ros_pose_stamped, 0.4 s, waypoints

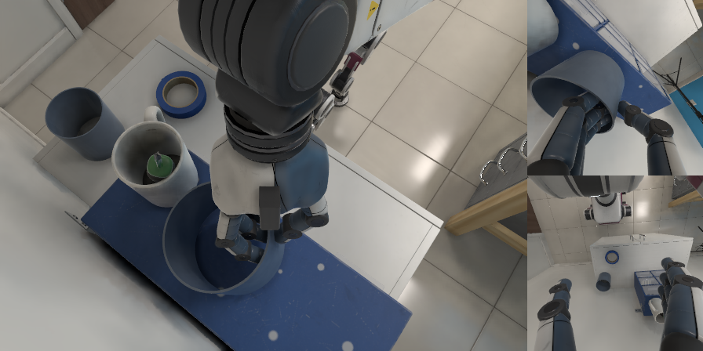R 385 55 585, 0 0 -100, 0 100 0, 126, tips 0 -75 145, 23 74 147, 0 74 147, -23 74 147. L 718 418 390, 25 19 -95, -61 79 0, 0, tips 0 11 144, 23 -8 147, 0 -4 145, -23 -10 147. Camera 774 461 776, -25 -21 -95, -60 80 -2
right_pose: {position: {x: 0.3855, y: 0.0553, z: 0.5846}, orientation: {x: 0.000, y: 1.000, z: 0.000, w: 0.000}}
right_gripper: {position: 0.1261}
right_thumb: {thumb_x: 0.0000, thumb_y: -0.0753, thumb_z: 0.1451}
right_index: {index_x: 0.0230, index_y: 0.0736, index_z: 0.1467}
right_middle: {middle_x: 0.0000, middle_y: 0.0736, middle_z: 0.1467}
right_ring: {ring_x: -0.0230, ring_y: 0.0736, ring_z: 0.1467}
left_pose: {position: {x: 0.7178, y: 0.4177, z: 0.3898}, orientation: {x: -0.317, y: 0.935, z: 0.051, w: 0.151}}
left_gripper: {position: 0.0000}
left_thumb: {thumb_x: 0.0000, thumb_y: 0.0114, thumb_z: 0.1436}
left_index: {index_x: 0.0230, index_y: -0.0081, index_z: 0.1469}
left_middle: {middle_x: 0.0000, middle_y: -0.0044, middle_z: 0.1452}
left_ring: {ring_x: -0.0230, ring_y: -0.0101, ring_z: 0.1465}

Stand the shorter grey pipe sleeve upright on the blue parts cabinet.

right_pose: {position: {x: 0.3855, y: 0.0556, z: 0.5844}, orientation: {x: 0.000, y: 1.000, z: 0.000, w: 0.000}}
left_pose: {position: {x: 0.7175, y: 0.4202, z: 0.3850}, orientation: {x: -0.321, y: 0.933, z: 0.028, w: 0.159}}
left_thumb: {thumb_x: 0.0000, thumb_y: -0.0058, thumb_z: 0.1355}
left_index: {index_x: 0.0230, index_y: 0.0089, index_z: 0.1379}
left_middle: {middle_x: 0.0000, middle_y: 0.0037, middle_z: 0.1412}
left_ring: {ring_x: -0.0230, ring_y: 0.0033, ring_z: 0.1400}
